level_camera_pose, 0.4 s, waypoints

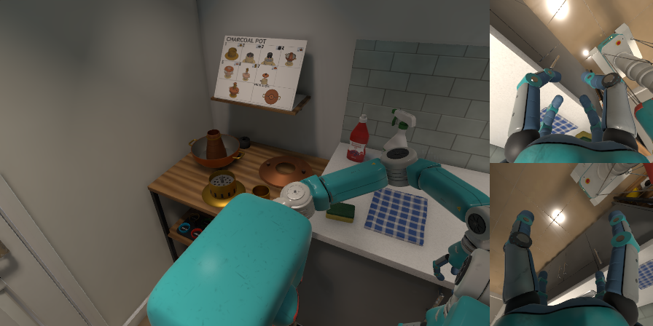R 276 540 184, 0 100 0, 52 0 86, 126, tips 0 -73 123, 72 0 123, 0 72 123, -72 0 123. L 476 664 393, 3 100 2, -47 3 -88, 43, tips 0 28 123, 29 0 123, 0 -28 123, -28 0 123. Base. Camera 882, -3 58 81, 100 6 0
R569635296500600500552500586126t500500500i500500500m500500500r500500500 L619666348503600502453503412043t500500500i500500500m500500500r500500500 B500500500

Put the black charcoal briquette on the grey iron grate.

R569635297500600500551500586126 L619666349503600501453503412043m500500501r501500500 B496499508
